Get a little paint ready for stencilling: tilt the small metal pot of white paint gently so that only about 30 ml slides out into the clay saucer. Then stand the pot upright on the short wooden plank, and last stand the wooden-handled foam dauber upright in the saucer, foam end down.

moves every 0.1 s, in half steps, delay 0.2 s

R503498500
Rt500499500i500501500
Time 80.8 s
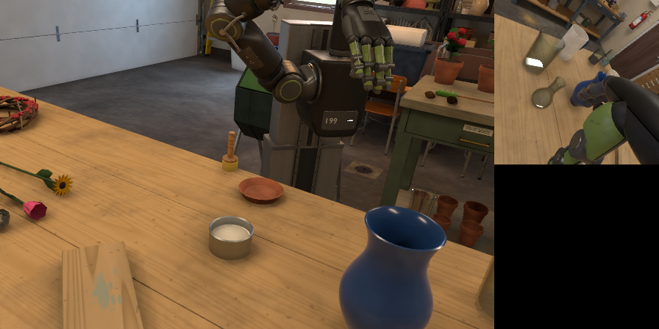C525 R559540439500600500523500403083t516498613i525600610m507602614r489602610l471598591e491524503

Rt500495499i500506498m500503499r500502499
R501500502t500490497i500509495m500508496r500506497l499503498
Rt500487494i500513492m500511493r500510495l498507495
Rt500488494m500512492r500511493l498510493
Rt500493496i500507495l497511491
Ri500503497r500505496
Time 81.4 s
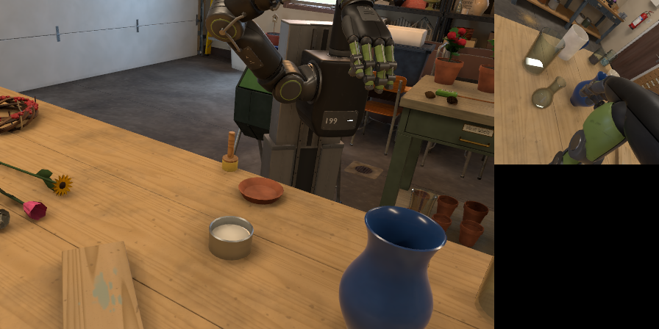C525 R559540439500600500523500403083t516492612i525606607m507607612r488605608l470598590e491524503

Rr500504497l499505495
Ri500499501m500499501r500501499l501500500
R504502499497502502500t500502500i499500500m500499500r500498501l501498502
R506508495494504505500t500508503i500497502m500497501r500497502
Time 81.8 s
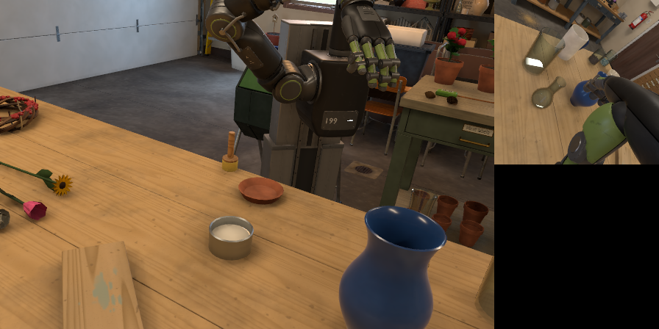C525 R559540439500600500523500403083t516483607i525615600m507617605r488615602l467610581e491524503

R509514489490506510500t500502500i500497502m500497502e506500488
R512522482488510514500t500505502m500499501e510502480
R512528476484514519500t500512503i500495502m500497501e516498478
R513532473479516522500t500501500i500499500m500499500e524494478
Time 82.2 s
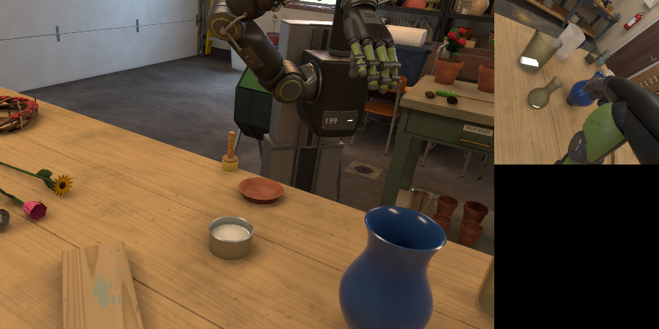C525 R559541438496600496520497402083t516488609i525613602m507614606r488613603l468608583e492524503

R513536471477516526500t500506501i500497501m500498501
R511536470477516526500t500493497i500502499m500501500
R508534470478514528500i500502500
R503534470479514530500m500501500
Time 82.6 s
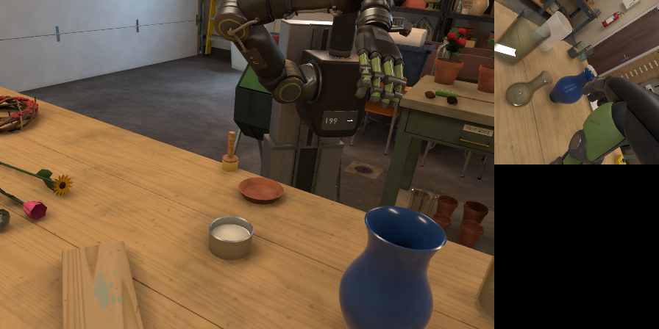C525 R561548431479597484511486402083t516493610i525610603m507613607r488613603l468608583e497522498

R502534472479516530500
R500534473479514530500
R496534474479514530500
R492534471482512530500
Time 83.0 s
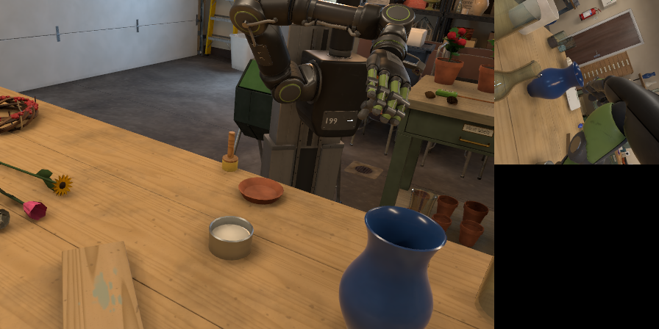C525 R561554425460588474505474404083t516488608i525612603m507613607r488613603l468608583e507518495

R486534471481512531500
R482536471482510533500e546506474
R474542472482506533500
R463546470482504533500
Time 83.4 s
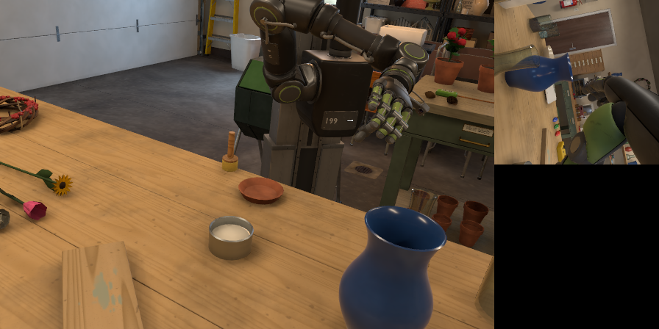C525 R558562418437570467503460408083t516487607i525612603m507613608r488613603l468608583e519516491

R449548470483496532500
R433552472488486531500
R426546477495476524500
R425538485501468514500
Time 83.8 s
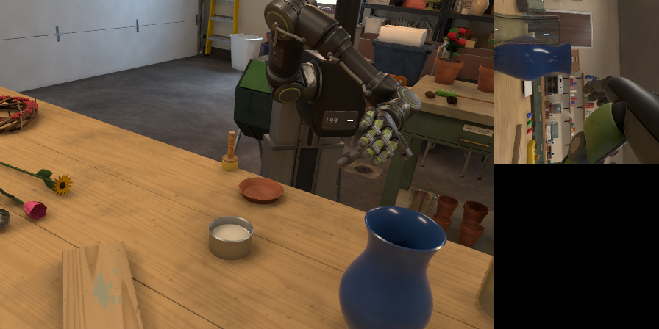C525 R550571411421548461512450414083t516487607i525612603m507613608r488613603l468608583e525519486

R431530493507464510500
R440524499512464506500
R448518500515464504500
R452516502517466503500
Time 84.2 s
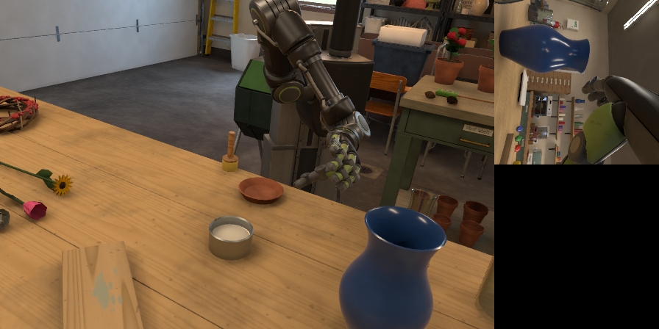C525 R536579407424538447533452419083t516487607i525612603m507613608r488613603l468608583e515519489

R461514501516466501500e489476553
R464510501516470501500e560452543
R467506502517474503500e584452531
R467506502520474503500e561472520
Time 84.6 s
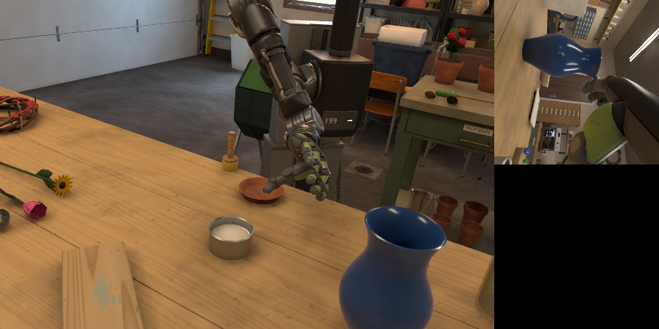C525 R524584406442544432557463427083t516487607i525612603m507613608r488613603l468608583e505516501

R464508501521474502500e531486512
R462510503521474502500e512496506
R466508505521474505500e497500502
R471506504522474506500e488502501
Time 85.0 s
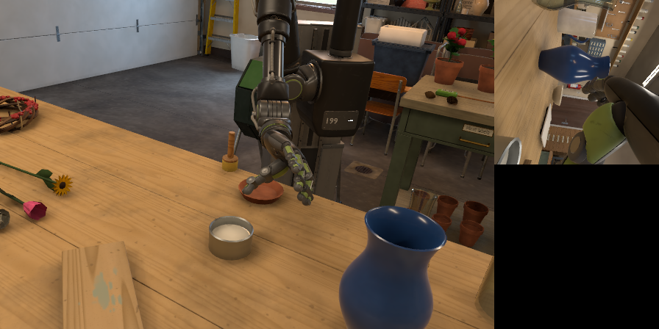C525 R517586406455552428572473436083t516487607i525612603m507613608r488613603l468608583e517509505

R471506504524474505500e485504496
R469508505524474505500e492508489
R469508505522476506500e508508477
R476508505520480508500e528506467
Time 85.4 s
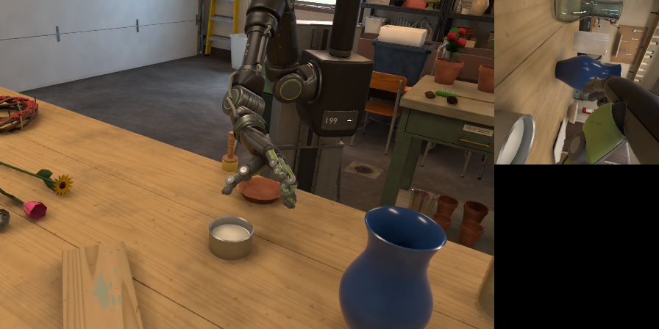C525 R509588407466562429584486447083t516487607i525612603m507613608r488613603l468608583e516509506

R485504503517484507500e536508464
R490502503514488505500
R491502501510492503500e519508479
R494500502
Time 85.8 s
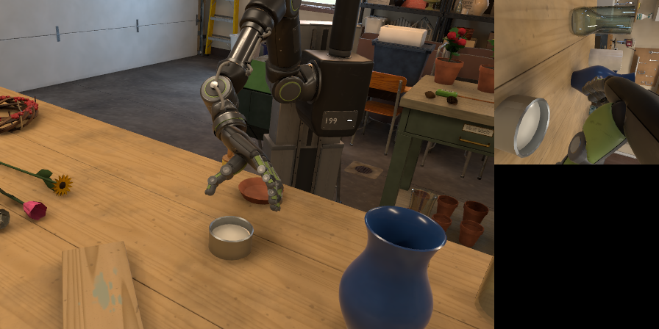C525 R504590408473571435591497460083t516487607i525612603m507613608r488613603l468608583e520511500

hold
hold
hold
hold
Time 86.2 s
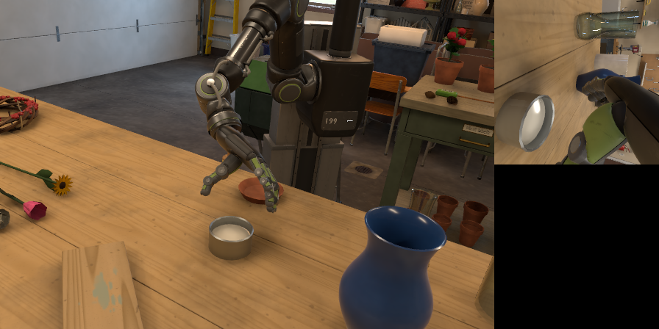C525 R502591408475573437593500463083t516487607i525612603m507613608r488613603l468608583e523512497

hold
R504498502
R504496502
hold
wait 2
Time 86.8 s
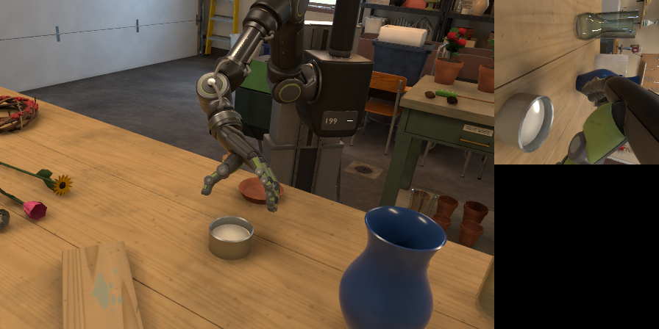C525 R503591408475573437593500463083t516487607i525612603m507613608r488613603l468608583e523512497

R500510500
R500522497e503510480
R499536496e507516468
R498546494
R496550495
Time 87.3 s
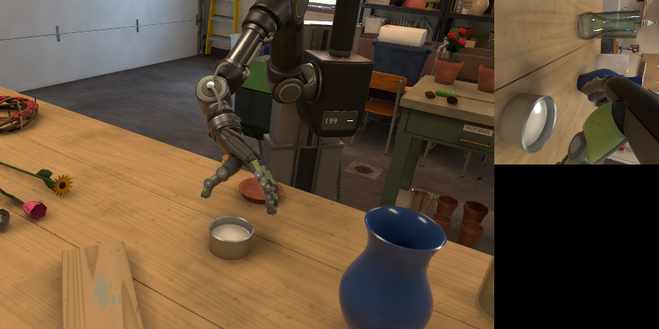C525 R502592408475573437593500463083t516487607i525612603m507613608r488613603l468608583e523513496

R499548498
R501540502
R502530503
R501522502
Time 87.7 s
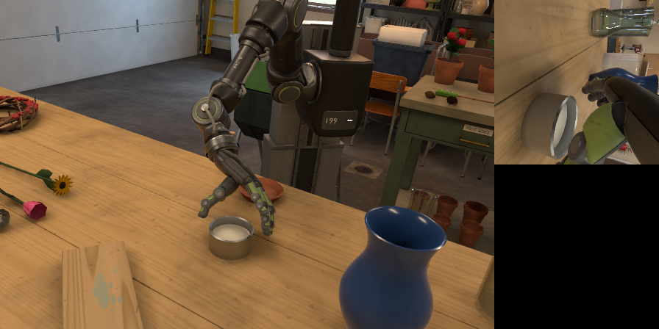C525 R502602406475573437593500463083t516487607i525612603m507613608r488613603l468608583e521517490

R501518502
R501510502
hold
hold
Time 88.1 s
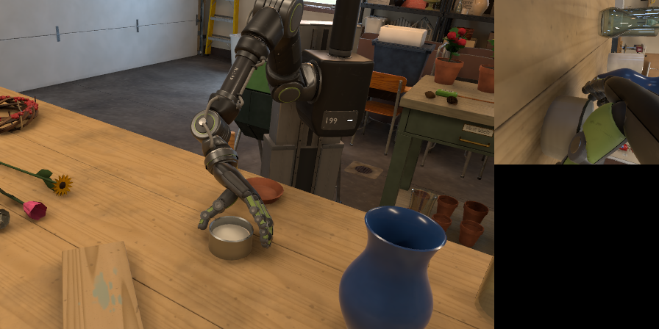C525 R502609406475573437593500463083t516487607i525612603m507613608r488613603l468608583e518519487

hold
Rt500505503i500493504m500495504r500495503l501495504
Rt500511506i500487507m500489507r500489507l502490507
Rt500511506i500487507m500487506r500489507l502490507
Rt500505502i500487505m500486503r500488505l502491506
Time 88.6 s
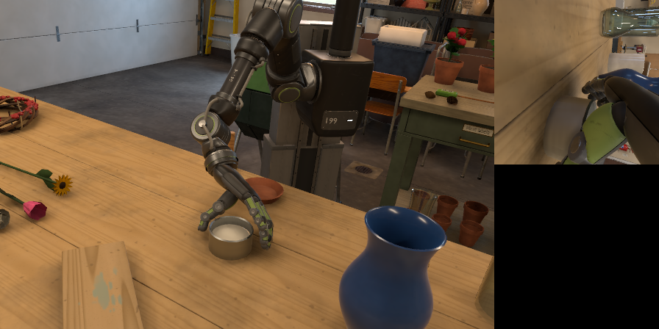C525 R502609406475573437593500463083t516488608i525610604m507613608r488612604l469607584e518519487

Ri500489504m500487501r500487503l501493504
Rt500500499i500489502m500488500l501494503
Rt500498499i500490502m500488500r500490500l501495502
Rt500503500i500500501m500501500r500495500l501495502
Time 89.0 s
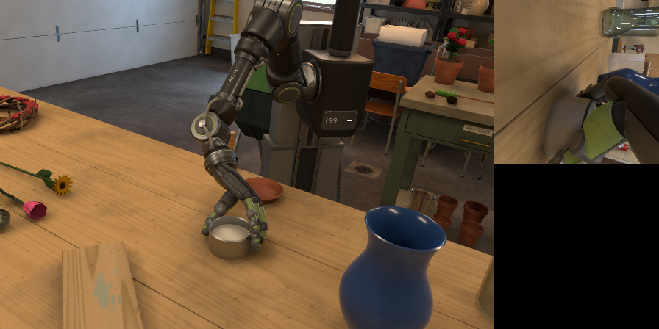C525 R502609406475573437593500463082t516497613i525593612m507596614r489597611l471595592e518519487

Rt501516502i500497501m500501501
Rt501531501i499491501m500499501
Rt502536499i499485501m500494500
Rt502533498i499483501
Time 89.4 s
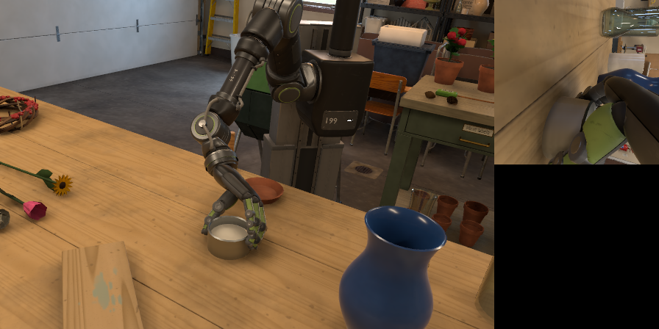C525 R502609406475573437593500463076t516497612i525589613m507591615r489588611l472589595e518519487

Rt503537498i499478501m500488499r500495500l500495502
Rt504537498
Rr500495500
Rt504538497
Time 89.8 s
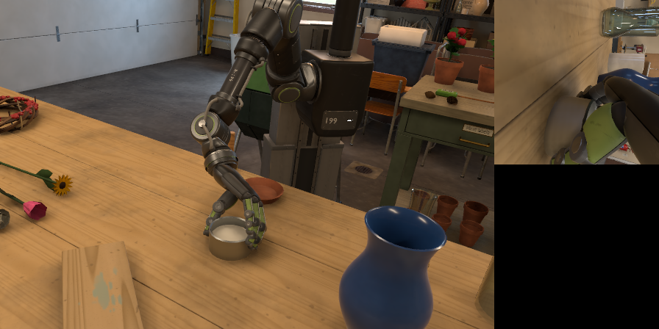C525 R502609406475573437593500463072t515501613i525589613m507590615r489588611l472587596e518519487

hold
R500492503
R501480502
R504462505
R505446511t505539497i498481500r500496500
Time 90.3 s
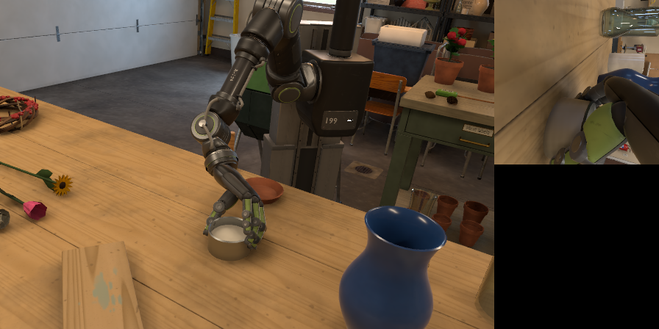C525 R502609406475573437593500463071t515500613i526587613m507588615r488586611l472583597e518519487

R508438529500492500500
R510438552500480500500e526472536
R514454571500472500500e536480526
R517472582500466500500e540490511
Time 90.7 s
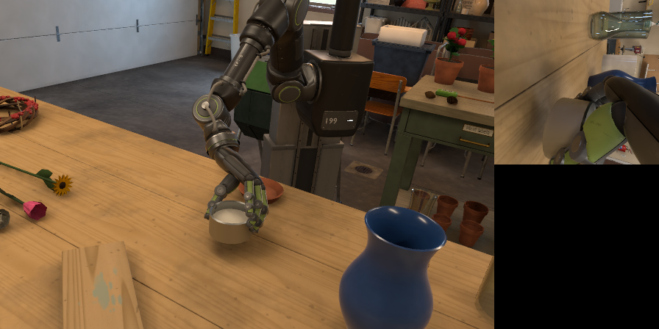C525 R502600409476573436594500465071t516500613i526587613m507587615r488585611l472583597e522515492

R517486582500464500500e536500499
R513494577500464500500e529506489
R512496575501464502500e519506492
R512496575501464502500e509502496
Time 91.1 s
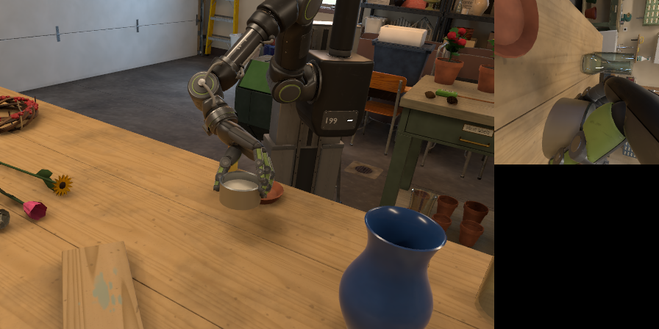C525 R506593425491573432599500487071t516500613i526587613m507587615r488585611l472583597e530512496

R514496574500464500500e509506491
R514496574502462499500
R515496575502464499500
R516496577500466500500
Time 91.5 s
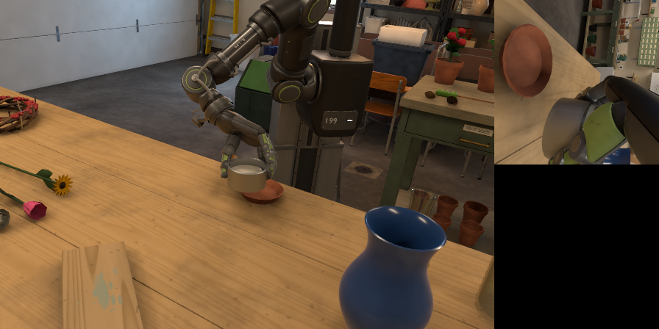C525 R509592440509573432599500513071t516500613i526587613m507587615r488585611l472583597e534512495

R517496574500470500500
R514496567500474500500
R511496553500480500500
R508498539501488502500
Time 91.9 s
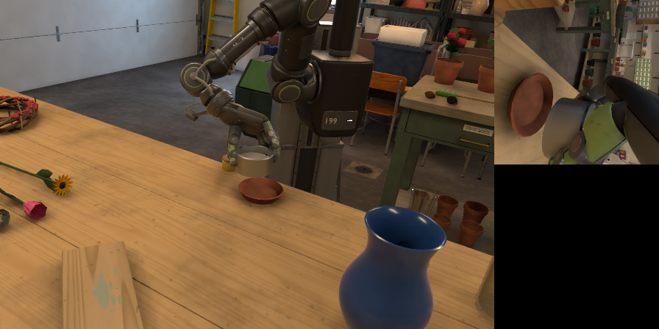C525 R512591456525573436593500536071t516500613i526587613m507587615r488585611l472583597e534511497

R508498524503494500500
hold
R502498503500498500500
hold
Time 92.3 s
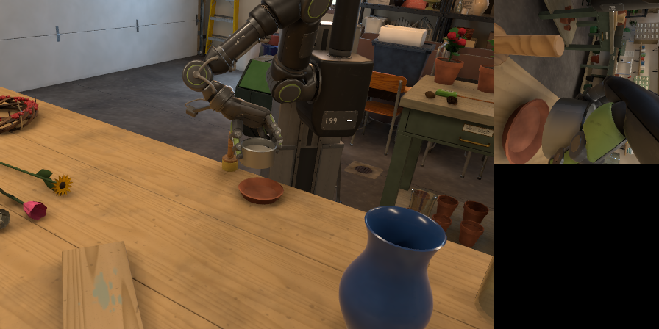C525 R514591464530573439589500545071t516500613i526586613m507587615r488585611l472583597e535510499

hold
R498500504504500502500
R494502505508500504500
R495506504513500508500
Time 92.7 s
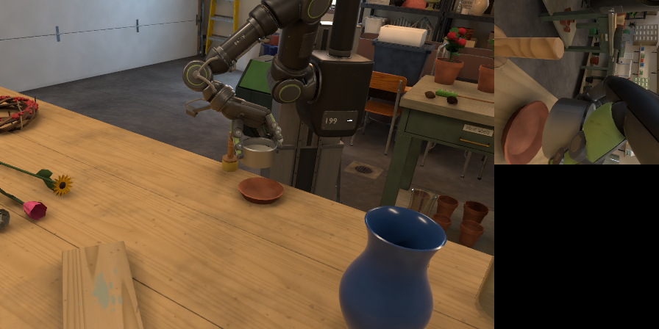C525 R514591465531573439589500546071t516500613i526586613m507587615r488585611l472583597e535510499

R500508503517500510500
R501510502521500512500
R503512500524500512500
R503512500527500513500
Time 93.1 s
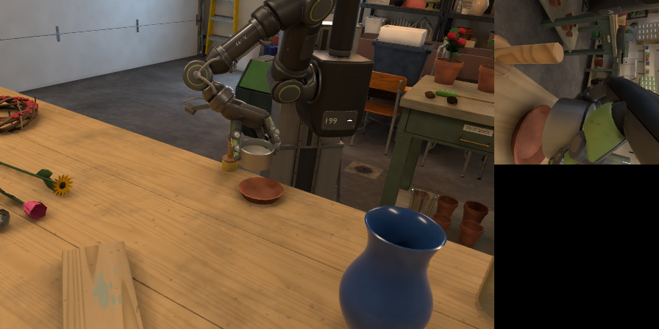C525 R512592465528578445589500546071t516500613i526586613m507587615r488585611l472583597e537511497

R503510500527500513500t502541496r500496500l500499500
R503506500525500514500
R503504500522500514500
R503500500521500512500e513508493
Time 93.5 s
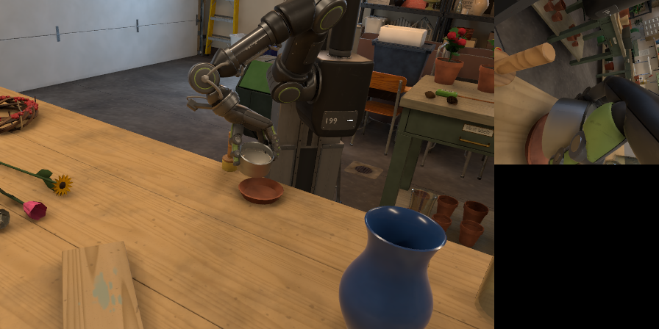C525 R512596466520591462589500546071t516500613i526586613m507587615r488585611l472583597e542515493

R502498499520500510500e503500500
R502494499517500510500
R503494498516502508500
R504494499515500507500e505504496
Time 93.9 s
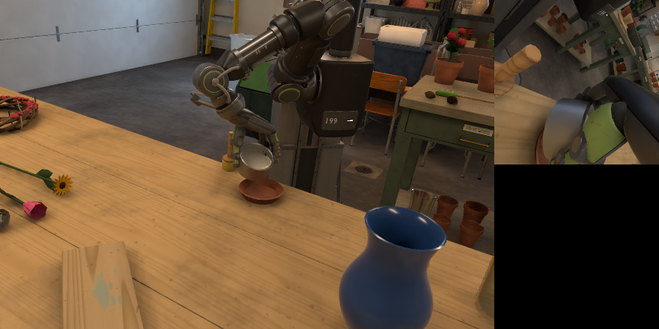C525 R512597466512596476589500546071t515500613i526586613m506587615r488585611l472582597e545516491

R504494499512500506500e498498501
R503494500509500506500e495496504
R503494500509500506500
Re496500501
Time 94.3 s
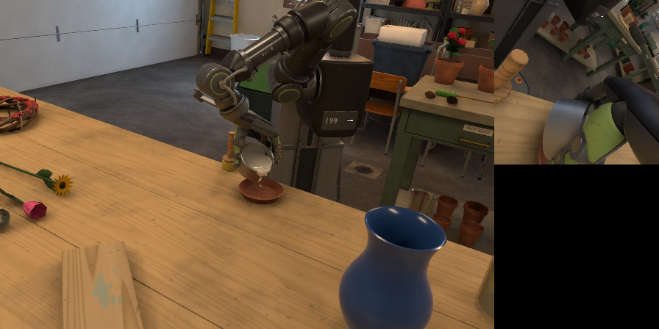C525 R513596466506599489589500546071t515500613i526586613m506587615r488585611l472582597e547517490

R503496500504500502500
hold
R501498502
hold
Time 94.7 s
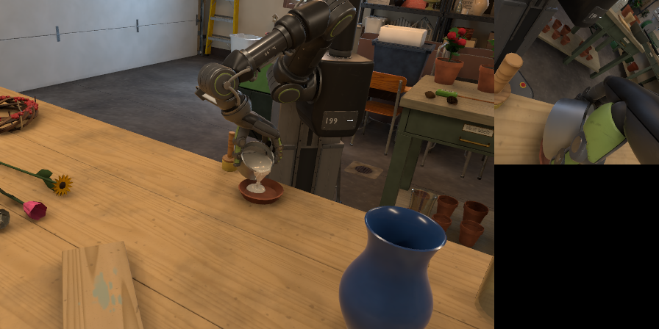C525 R513596465503600493589500546071t515500613i526586613m506587615r488585611l472582597e546517491

hold
hold
hold
hold
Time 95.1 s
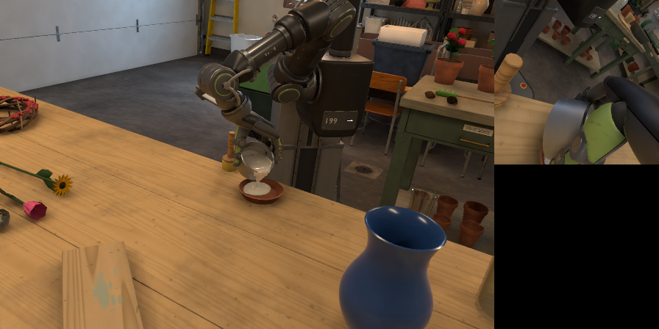C525 R513596465503600494589500546071t515500613i526586613m506587615r488585611l472582597e546517491

hold
hold
hold
hold
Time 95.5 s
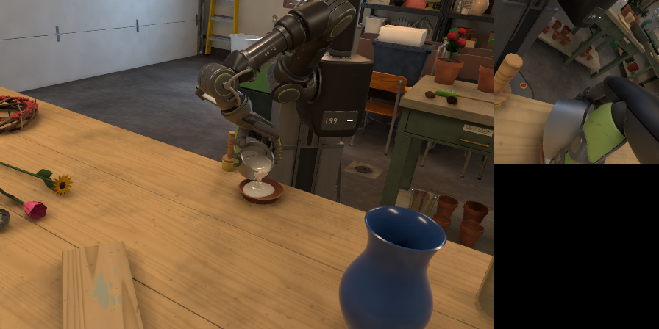C525 R513596465503600494589500546071t515500613i526586613m506587615r488585611l472582597e546517491

hold
hold
hold
hold
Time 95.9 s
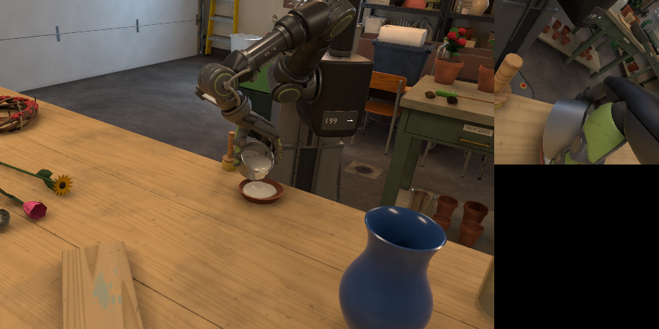C525 R513596465503600494589500546071t515500613i526586613m506587615r488585611l472582597e546517491

hold
hold
hold
R501498502493500497500
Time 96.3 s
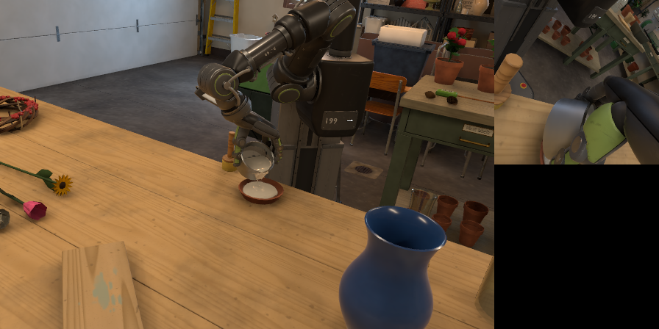C525 R513596465503600494589500546071t515500613i526586613m506587615r488585611l472582597e546517491

R501500504488500494500
R499502506483500490500
R499502506477500489500
R499502506475500489500e484488512
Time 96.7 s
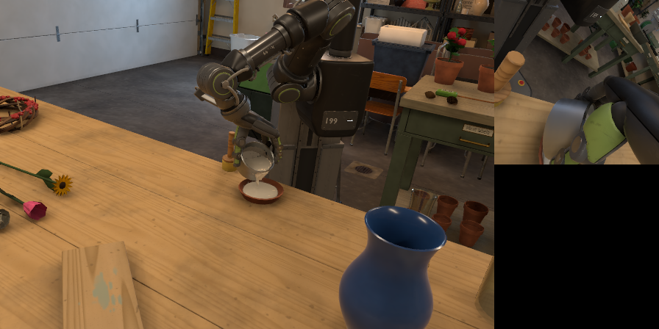C525 R513596466505599490589500546071t514500613i526586613m506587615r488585611l472582597e545516491

R499498506472500486500
R499494506472500486500
R501490504471500487500
R502486503472500486500
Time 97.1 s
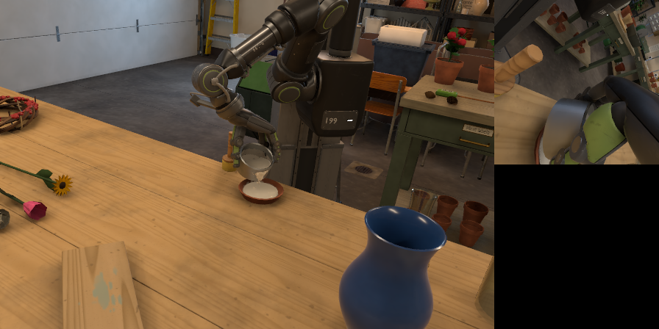C525 R512597466513596475589500546071t515500613i526586613m506587615r488585611l472582597e541513494

R502484503473500487500e484494512
R502484503476500488500e493500500
R503486500477500489500
R502486499480500490500
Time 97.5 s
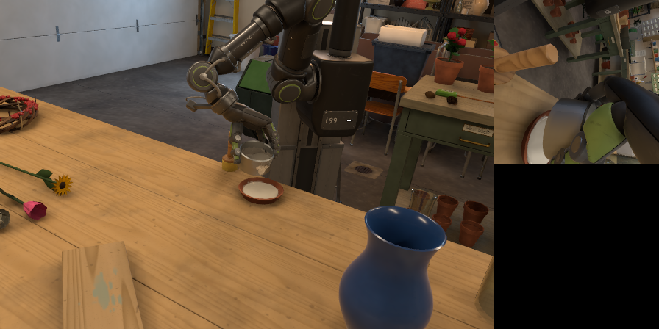C525 R512595466523586455589500546071t515500613i526586613m506587615r488585611l472582597e536511498

R500488500484500492500
R501490502489500495500
R503492500493500497500
hold
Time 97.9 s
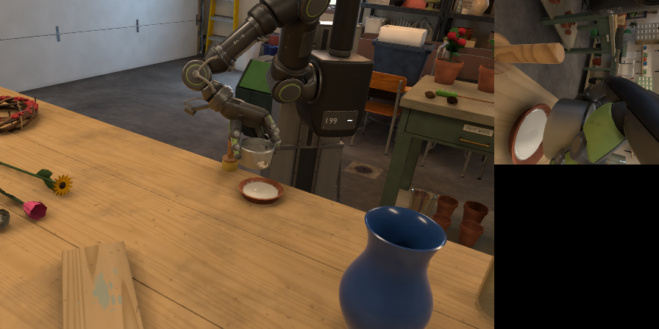C525 R512592465529576442589500546071t515500613i526586613m506587615r488585611l472582597e533509500

hold
hold
hold
hold
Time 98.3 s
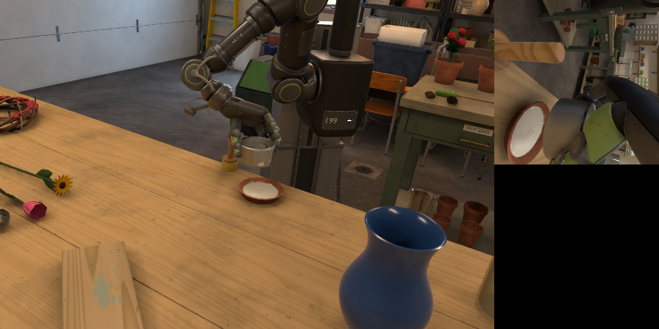C525 R513591465531573439589500546071t515500613i526586613m506587615r488585611l472582597e533509501

hold
hold
hold
hold
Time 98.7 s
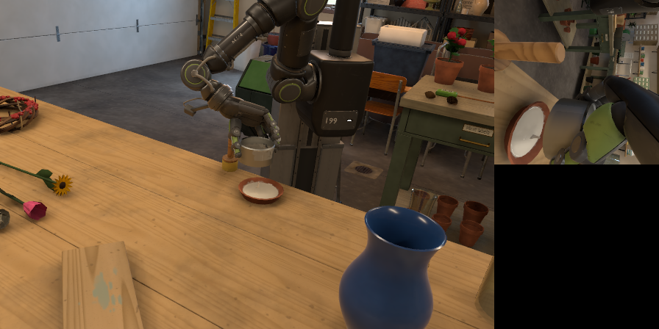C525 R513591465531573439589500546071t515500613i526586613m506587615r488585611l472582597e533509501

hold
hold
hold
hold
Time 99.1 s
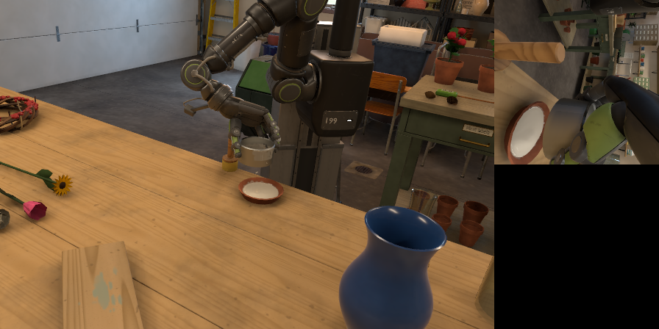C525 R513591465531573439589500546071t515500613i526586613m506587615r488585611l472582597e533509501

hold
R496498491500504500500
R486500478500508500500
R477502465500512500500
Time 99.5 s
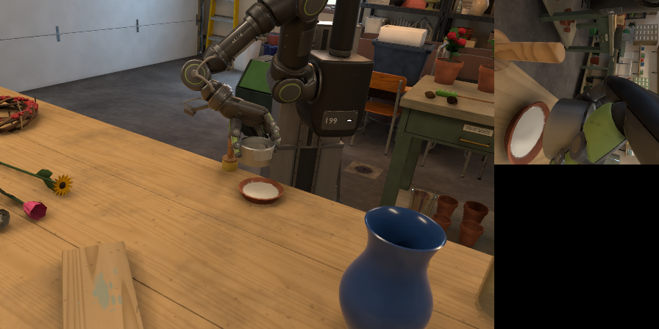C525 R513591465531573439589500546071t515500613i526586613m506587615r488585611l472582597e533509501

R469502453500518500500
R462502444500526500500
R457502437498532501500
R458500434498536501500
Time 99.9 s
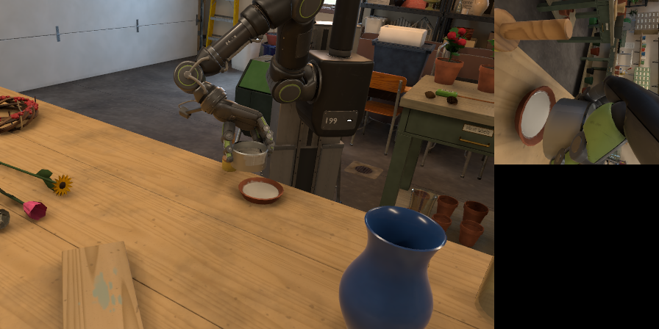C525 R508592458526573437593500538071t515500613i526586613m506587615r488585611l472582597e529511498

R459500436498536501500
R460502438498536501500
R461502439498538501500
R462500441498538501500
